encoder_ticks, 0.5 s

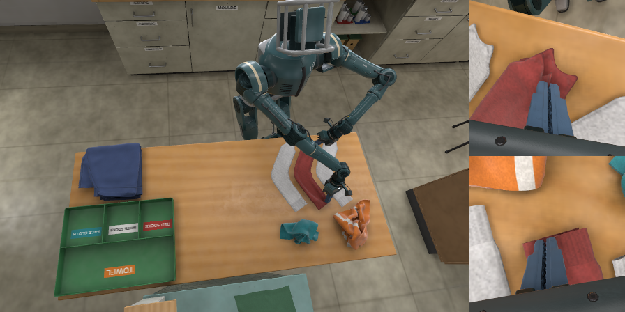R joints 78 -14 -121 26 -103 62 -131, 655 -37 29, 42 -29 -86, 2 -94 33, 2. L joints 84 41 -115 110 -84 47 38, 359 91 31, -16 -38 -91, 34 84 -41, 2. Torso joints 413. Base. Camera 634 -704 1323, -30 25 -92, 48 87 8
2936,1890,667,2348,876,2757,555,2,3006,2519,737,3294,1093,2587,2483,2,413,0,0,2048

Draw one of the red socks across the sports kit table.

2908,1852,668,2266,878,2752,519,0,2994,2528,739,3282,1103,2580,2454,0,413,0,0,2048
